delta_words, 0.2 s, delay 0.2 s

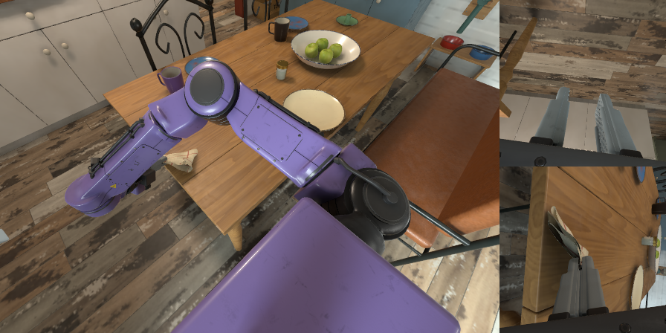R -269 502 348, 28 54 79, 17 -84 51, 2. L -526 419 91, -33 84 43, -79 0 -61, 32. Camera 1334, 0 84 55, 100 0 0

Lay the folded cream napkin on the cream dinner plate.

R right 28 up 70 away 36 tipnear 14 ccw 2 tipleft 4 close 2 L right 0 tipaway 0
